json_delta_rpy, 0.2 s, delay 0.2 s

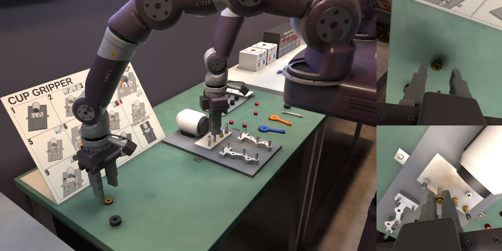R 373 85 67, 0 1 -100, 77 -64 -1, 13. L 452 466 49, 0 0 -100, 10 -99 0, 39. Base. Camera -127 858 571, 54 -69 -47, -79 -61 -2

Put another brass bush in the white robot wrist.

{"right": {"position": {"x": -0.1, "y": 0.4, "z": -4.2}, "grip": 0.00}}
